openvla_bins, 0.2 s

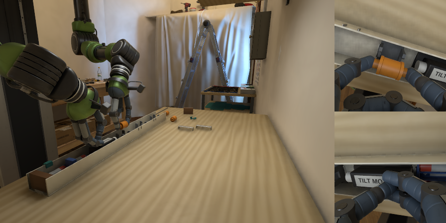R -193 81 526, 11 87 48, -36 49 -79, 0, tips 0 0 142, 12 -1 144, -12 -1 144. L -155 36 635, 0 98 22, -16 22 -96, 12, tips 0 26 146, 12 -27 149, -12 22 98. Base. Camera 246, 0 -97 -22

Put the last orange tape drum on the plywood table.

128 128 128 128 128 128 0 128 128 128 128 128 128 128 128 128 131 127 131 128 128 128 0 128 128 128 128 128 128 128 128 128 128 128 128
